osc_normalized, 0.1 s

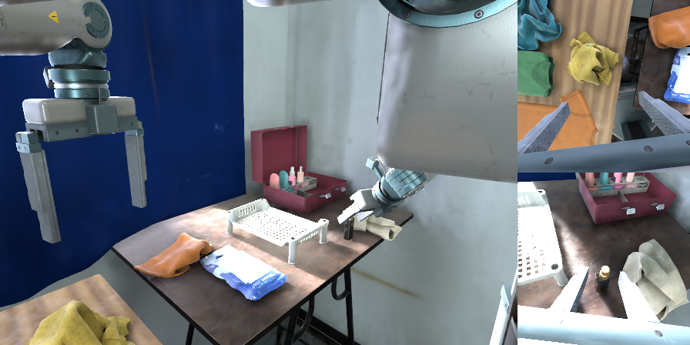R 254 -448 73, 55 -47 -69, -66 -75 0, 56. L 483 199 278, 0 0 -100, 0 -100 0, 128. Base. Camera 70 454 461, 47 -84 -27, -87 -49 1

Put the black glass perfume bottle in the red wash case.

[0.007, -0.008, -0.011, 0.000, 0.000, 0.000, 0.08, 0.000, 0.000, 0.000, 0.000, 0.000, 0.000, -1.00, 0.000, 0.000, 0.000]
